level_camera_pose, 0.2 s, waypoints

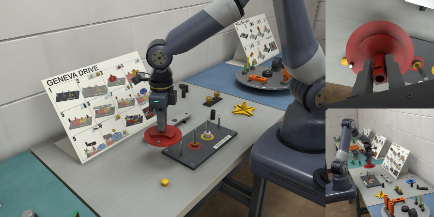R -19 420 704, -1 100 0, 22 0 97, 22. Base. Camera 1406, -2 46 89, 100 4 0
R495605426499600500522500597022 B500500500

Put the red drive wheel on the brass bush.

R507602432500600500548499588002
